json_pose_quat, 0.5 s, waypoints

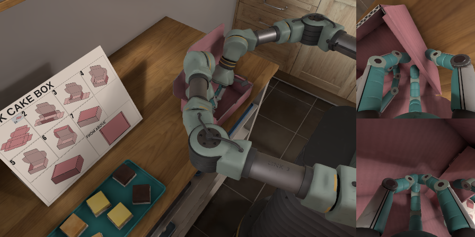R 582 -27 876, 5 43 -90, 10 90 43, 0, tips 0 -2 145, 2 7 147, -7 4 147. L 574 57 905, -1 -14 -99, 4 99 -14, 25, tips 0 27 146, 14 -10 143, -14 -10 143. Base. Camera 246 633 1686, 37 -50 -78, -80 -61 1
{"right": {"position": [0.582, -0.027, 0.876], "rotation": [0.015, 0.053, 0.974, 0.219], "gripper": 0.000, "thumb": [0.000, -0.002, 0.145], "index": [0.002, 0.007, 0.147], "middle": [-0.007, 0.004, 0.147]}, "left": {"position": [0.574, 0.057, 0.905], "rotation": [0.003, -0.020, -0.997, 0.069], "gripper": 0.025, "thumb": [0.000, 0.027, 0.146], "index": [0.014, -0.010, 0.143], "middle": [-0.014, -0.010, 0.143]}, "base": [0.000, 0.000, 0.000]}

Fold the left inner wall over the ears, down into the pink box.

{"right": {"position": [0.580, -0.026, 0.869], "rotation": [0.010, 0.052, 0.975, 0.218], "gripper": 0.033, "thumb": [0.000, 0.020, 0.130], "index": [-0.025, -0.015, 0.120], "middle": [0.022, -0.012, 0.122]}, "left": {"position": [0.576, 0.055, 0.904], "rotation": [0.003, -0.021, -0.997, 0.069], "gripper": 0.039, "thumb": [0.000, 0.028, 0.145], "index": [0.024, -0.013, 0.146], "middle": [-0.023, -0.014, 0.146]}}
